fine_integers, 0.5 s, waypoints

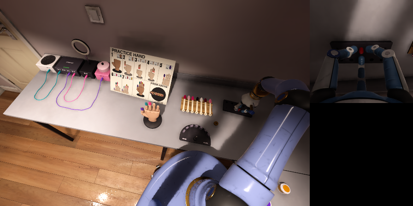R 648 -39 48, 0 0 -100, 26 97 0, 23, tips 0 -20 147, 17 10 146, -17 10 147. Base. Head 33 59. Camera -3 188 826, 43 28 -86, 54 -84 0
64834,-3946,4826,4045,31147,58,2346,0,-1981,14664,1730,994,14619,-1677,980,14665,0,0,0,5764,10317

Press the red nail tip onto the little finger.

64853,-3939,4847,4051,31101,61,1256,0,-1365,14669,1330,794,14619,-1117,637,14680,0,-8,-3,5757,10316
